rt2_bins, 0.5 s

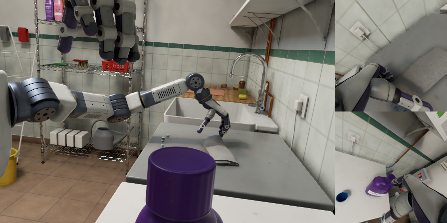R 537 72 1220, 0 0 -100, 100 0 0, 96, tips 15 -12 123, 21 106 124, 4 106 125, -13 107 122, -28 104 102. L 322 812 900, 0 0 -100, -80 -60 0, 78, tips 74 26 101, 21 -67 125, 4 -67 125, -12 -68 122, -27 -70 109. Base. Camera 803 -118 1228, -60 76 -24, 77 63 7

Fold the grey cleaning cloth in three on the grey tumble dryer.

0 128 128 128 128 128 128 0 128 128 128 128 128 128 128 128 128 128 128 128 128 128 128 127 127 125 127 126 128 48 128 128 128 128 128 128 128 128 128 128 128 128 128 128 128 128 128 128
